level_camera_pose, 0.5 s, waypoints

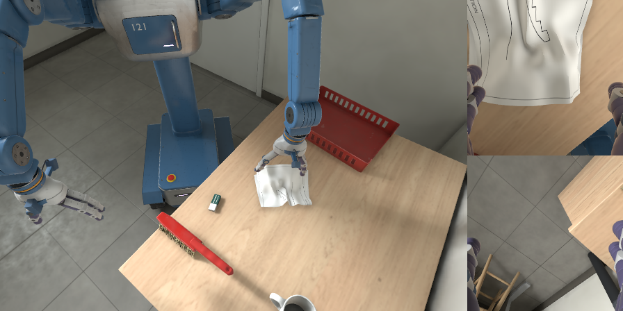R -417 599 276, 0 100 -2, 99 0 13, 126, tips 0 -75 146, 12 74 147, -12 74 147. L 138 698 476, -11 99 -3, -99 -11 -3, 126, tips 0 74 146, 12 -70 147, -12 -70 147. Camera 799, -1 80 61, 100 2 0
R396650319500600498599500513126t500500500i500500500m500500500 L535675369489599497401489497126t500500500i500500500m500500500

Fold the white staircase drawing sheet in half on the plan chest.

L535685370482598497402482497126t500502500i500496499m500496499
